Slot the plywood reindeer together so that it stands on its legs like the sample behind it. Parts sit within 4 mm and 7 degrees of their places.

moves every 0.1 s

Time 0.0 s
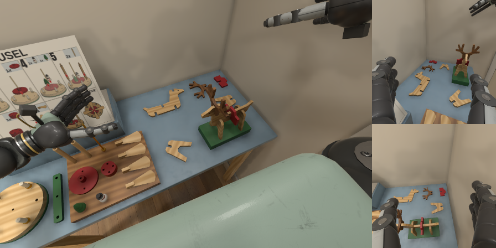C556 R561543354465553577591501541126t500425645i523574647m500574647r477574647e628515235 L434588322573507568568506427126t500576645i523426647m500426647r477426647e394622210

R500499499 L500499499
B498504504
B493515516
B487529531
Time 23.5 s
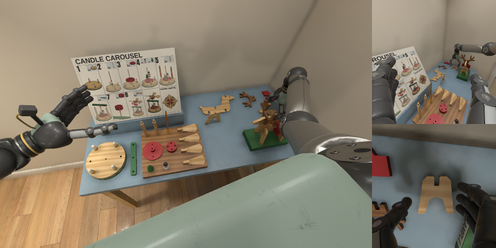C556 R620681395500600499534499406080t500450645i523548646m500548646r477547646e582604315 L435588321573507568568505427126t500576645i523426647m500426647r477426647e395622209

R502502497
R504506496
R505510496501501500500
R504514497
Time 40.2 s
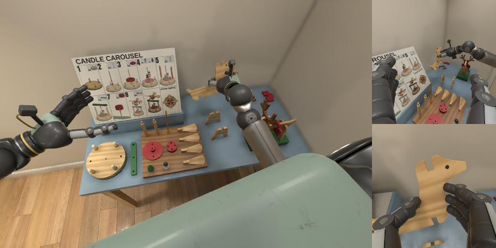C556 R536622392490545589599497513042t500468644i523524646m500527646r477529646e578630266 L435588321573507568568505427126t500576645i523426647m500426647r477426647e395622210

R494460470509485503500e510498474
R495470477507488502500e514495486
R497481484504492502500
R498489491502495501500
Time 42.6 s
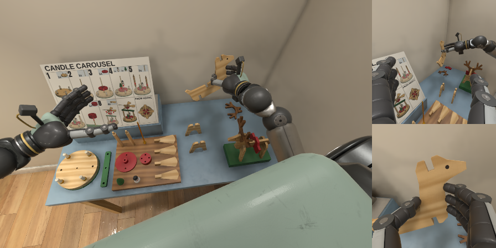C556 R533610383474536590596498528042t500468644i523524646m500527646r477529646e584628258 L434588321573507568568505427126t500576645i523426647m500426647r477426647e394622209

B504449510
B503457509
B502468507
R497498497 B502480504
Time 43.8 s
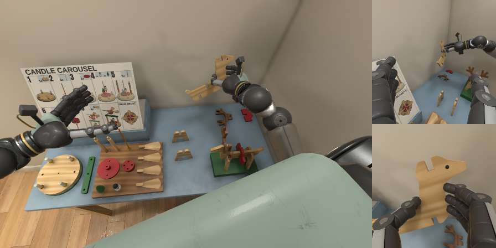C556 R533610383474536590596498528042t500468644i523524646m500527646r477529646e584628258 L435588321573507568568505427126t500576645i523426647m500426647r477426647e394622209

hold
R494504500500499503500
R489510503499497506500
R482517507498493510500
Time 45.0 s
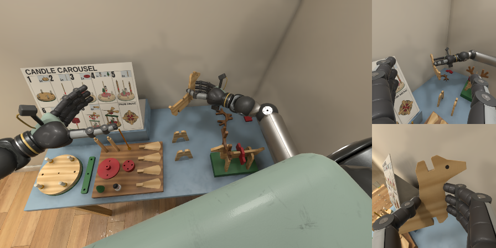C556 R504631382415514552552540575042t500468644i523525646m500527646r477529646e584627272 L435588321573507568568505427126t500576645i523426647m500426647r477426647e395622209

R474519471506474511500
R477520467507473509500
R481521466507473507500
R486522468508475504500
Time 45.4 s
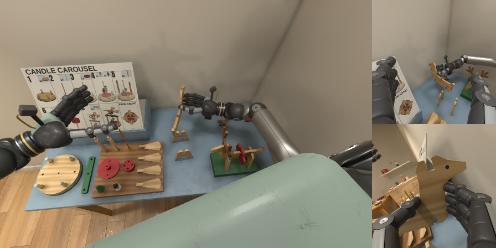C556 R494640368401498516514537592042t500468644i523525646m500527646r477529646e585622285 L435588321573507568568505427126t500576645i523426647m500426647r477426647e395622209

R492522471508478501500
R497520477507482498500
R500518483505487497500e500480532
R501513488504491497500e502484523
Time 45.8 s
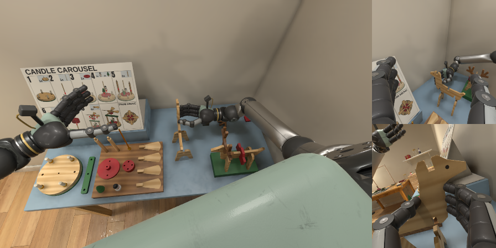C556 R491649357401498489489527596042t500468644i523525646m500527646r477529646e585614301 L435588321573507568568505427126t500576645i523426647m500426647r477426647e395622209

R502508493502495497500e501489515
R501503496501497498500e499494508
hold
hold
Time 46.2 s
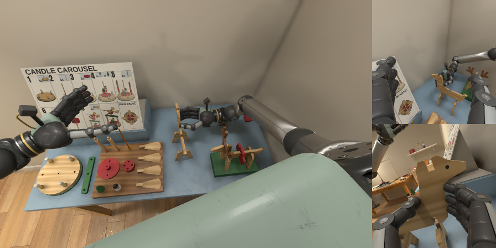C556 R492651356401501484485526595042t500468644i523525646m500527646r477529646e585611304 L435588321573507568568505427126t500576645i523426647m500426647r477426647e395622209

hold
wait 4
R499500498
R500501498
R501503499499501500500
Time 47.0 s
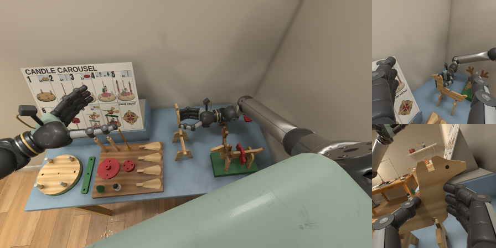C556 R492652356401501484485526595042t500468644i523525646m500527646r477529646e585612304 L435588321573507568568505427126t500576645i523426647m500426647r477426647e395622209

R501504499
R500504498
R500503498
R501502499
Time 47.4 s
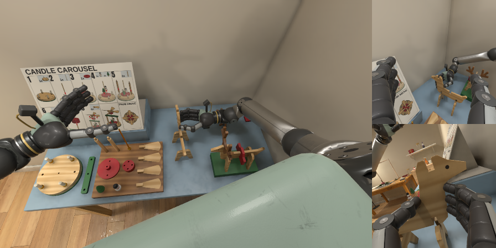C556 R492654355401501485486527595042t500468644i523525646m500527646r477529646e584612305 L435588321573507568568505427126t500576645i523426647m500426647r477426647e395622209

R501502499
R500503499
R500504498
R500504499
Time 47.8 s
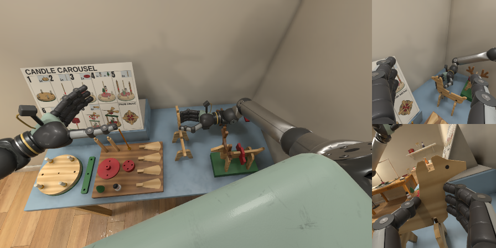C556 R492656355401501485486527595042t500468644i523525646m500527646r477529646e584612305 L435588321573507568568505427126t500576645i523426647m500426647r477426647e395622209

R500504499
R500504499
R500504499
R500504499
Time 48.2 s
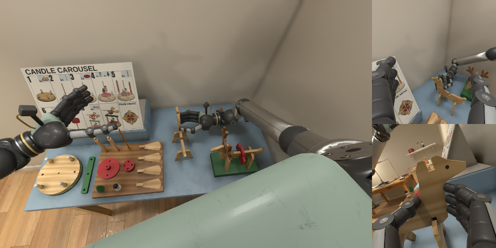C556 R492658356401501485486526595042t500468644i523525646m500527646r477529646e582611307 L435588321573507568568505427126t500576645i523426647m500426647r477426647e395622209

R500503498
R500501498
R500501499
R500501499
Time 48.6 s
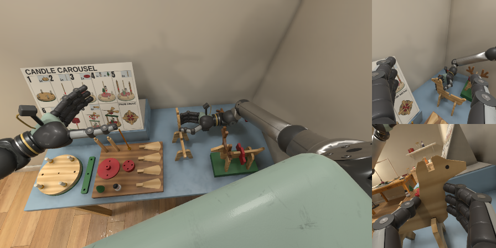C556 R492659355401501485486526595042t500468644i523525646m500527646r477529646e581611307 L435588321573507568568505427126t500576645i523426647m500426647r477426647e395622209

R500501499
R500502499
R500503499
R500503499
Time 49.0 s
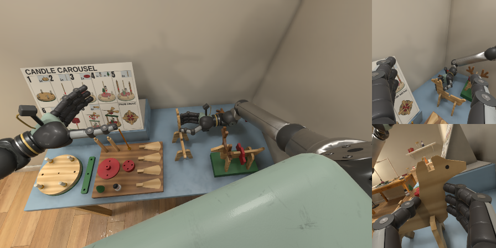C556 R492661356401501485486527595042t500468644i523525646m500527646r477529646e580611308 L435588321573507568568505427126t500576645i523426647m500426647r477426647e395622209

R500504498
R500504498
R500504499
R500503499
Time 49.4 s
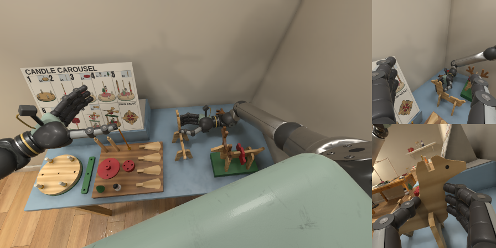C556 R492663355401500485486526595042t500468644i523525646m500527646r477529646e579611310 L435588321573507568568505427126t500576645i523426647m500426647r477426647e395622209

R500502499
R500502498
hold
R500500499
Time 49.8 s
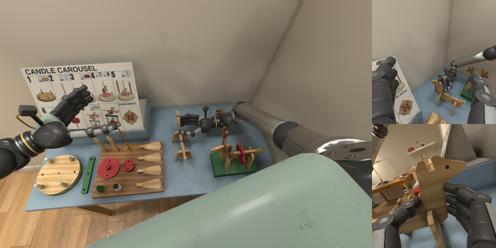C556 R492664355401501485486526595042t500468644i523525646m500527646r477529646e578610310 L435588321573507568568505427126t500576645i523426647m500426647r477426647e395622209

hold
hold
hold
R500499499
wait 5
Rt500515497i500493499m500491498r500491498
Rt500499500i500499500m500499500r500499500
Ri500501500m500501500r500501500
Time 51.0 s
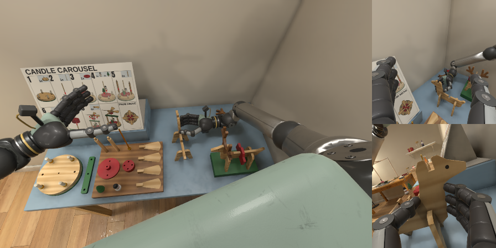C556 R492664356401501485486527595043t500467644i523525646m500528646r477530646e578610311 L435588321573507568568505427126t500576645i523426647m500426647r477426647e395622209

hold
Rt500501500i500501500m500501500r500501500
Rt500500499i500501500m500501500r500501500
Rt500496500i500506500m500505500r500505500
Rt500491500i500512500m500511500r500508500
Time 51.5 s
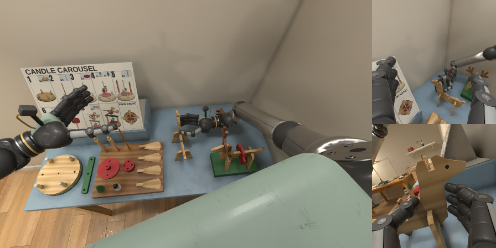C556 R492664356401501485486526595050t500464644i523529646m500531646r477533646e578610311 L435588321573507568568505427126t500576645i523426647m500426647r477426647e395622209

Rt500491501m500509500
Rt500495501i500508500
Rt500499500
Rt500502500
R503498499t500502500
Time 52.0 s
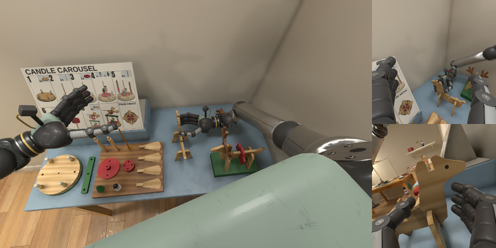C556 R492664356401501485486526595063t500458645i523538646m500539646r477539646e578610311 L435588321573507568568505427126t500576645i523426647m500426647r477426647e395622209

R507497499
R513497502500500499500
R518497505500500497500
R522498510500499493500t500497500i500504500m500504500r500504500
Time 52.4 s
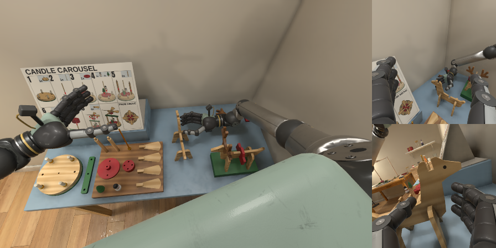C556 R497663357401503485486527595062t500459645i523539646m500539646r477539646e580608311 L435588321573507568568505427126t500576645i523426647m500426647r477426647e395622209

R523501515500499488500t500493500i500508500m500508500r500507500e512483511
R521502519500499483500t500490500i500511500m500510500r500510500e513481513
R518504521500498480500t500488500i500512500m500511500r500511500e506479516
R514504521500498481500t500488500i500512500m500512500r500512500
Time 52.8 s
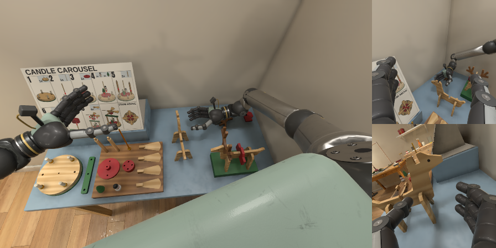C556 R506665365405525483491530595079t500451645i523549646m500548647r477548646e585601316 L435588321573507568568505427126t500576645i523426647m500426647r477426647e395622209

R512505519501499482500t500487500i500511500m500512500r500512500
R508504515501499485500t500487500i500511500m500512500r500512500
R504504511502499488500t500486500i500511500m500512500r500512500
R502504509503500489500t500487500i500512500m500511500r500511500
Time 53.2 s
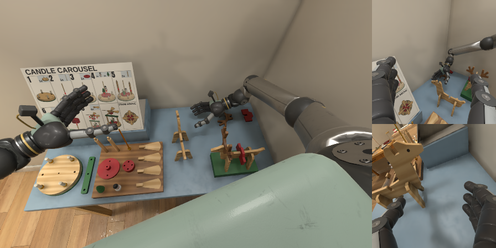C556 R510668372413546482496530595108t500437645i523562647m500563647r477563647e583595321 L435588321573507568568505427126t500576645i523426647m500426647r477426647e395622209

R501504508503500489500t500489500i500508501r500511500
R502503507503499489500t500494501i500507500m500507500
R502503507504499489500t500495500i500504500
R502504508504499488500m500503500
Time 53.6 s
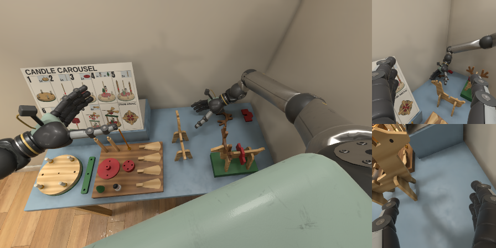C556 R511671376422560484500526597126t500426645i523573647m500573647r477574647e584593323 L435588321573507568568505427126t500576645i523426647m500426647r477426647e395622209

R503504507504499487500
R503504507504499488500
R505503506504499488500
R506502506504498489500
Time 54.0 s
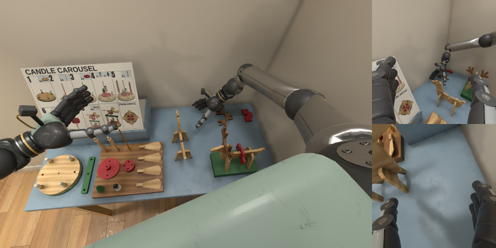C556 R513673380434574486503521598126t500424645i523574646m500574647r477574647e583590325 L435588321573507568568505427126t500576645i523426647m500426647r477426647e395622209

R508502505504498489500
R512502505504498489500
R518501506504497487500
R526501506504496485500
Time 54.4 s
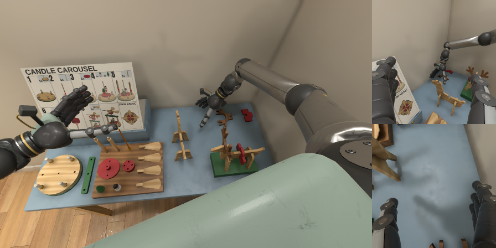C556 R519675383449585489502514599126t500424645i523574647m500574647r477574647e582587327 L435588321573507568568505427126t500576645i523426647m500426647r477426647e395622209

R536501507505495482500
R543502508506494480500
R547503509507493478500
R544505508506494479500
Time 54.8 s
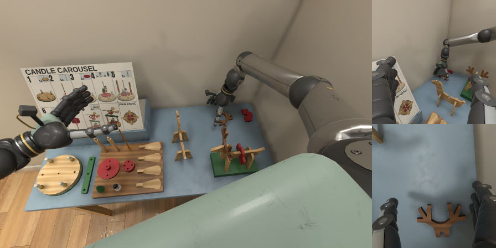C556 R537677387477597493497506600126t500424645i523574647m500574647r477574647e583582329 L435588321573507568568505427126t500576645i523426647m500426647r477426647e395622209

R536508507506495482500
R525509506505497486500
R514509504504498490500
R506506502503499495500
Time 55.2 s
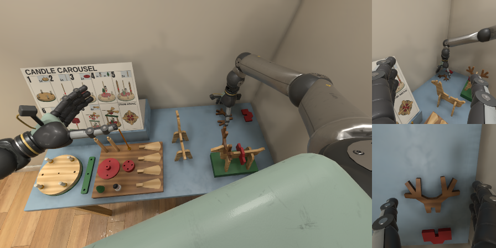C556 R550681390498600500492500600126t500424645i523574647m500574647r477574647e582582330 L435588321573507568568505427126t500576645i523426647m500426647r477426647e395622209

hold
hold
hold
R500502497
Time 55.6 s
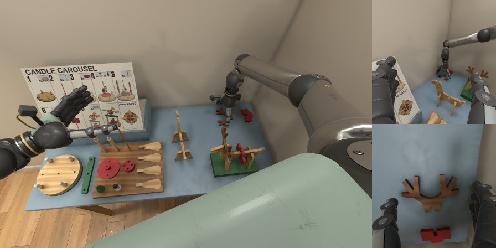C556 R550681390499600501492499600126t500424645i523574647m500574647r477574647e582582330 L435588321573507568568505427126t500576645i523426647m500426647r477426647e395622209

R500506495500501499500
R501510494
R501513494
R501513496
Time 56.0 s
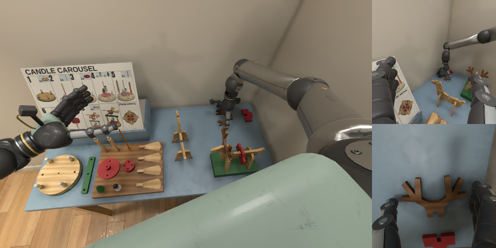C556 R551687389500600501493499600126t500424645i523574647m500574647r477574647e582584329 L435588321573507568568505427126t500576645i523426647m500426647r477426647e395622209

R500511498
R500508498
R500504498
R500504498t500503500i500498500m500498500r500498500
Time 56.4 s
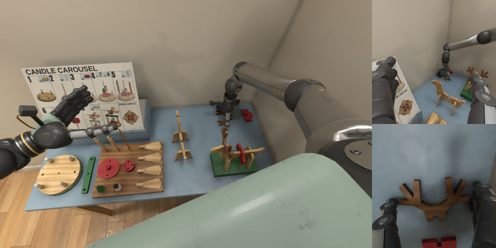C556 R551689389500600501493499600126t500424645i523574646m500574646r477574647e581585329 L435589321573507568568505427126t500576645i523426647m500426647r477426647e395622209

Rt500506500i500494500m500495500r500495500
Rt500509500i500491500m500491500r500491500
Rt500513501m500489501r500489501
Rt500515505i500492503m500492503r500493503
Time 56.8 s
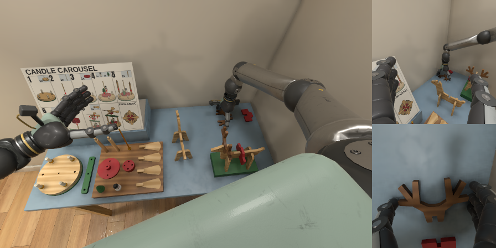C556 R550689389500600501493499600123t500427643i523568646m500568646r477568646e581585329 L435589321573507568568505427126t500576645i523426647m500426647r477426647e395622209

Rt500529506i500486504m500486504r500486504
Rt500539505i500480504m500480504r500481504
Rr500481503
Ri500486502m500475504r500486502
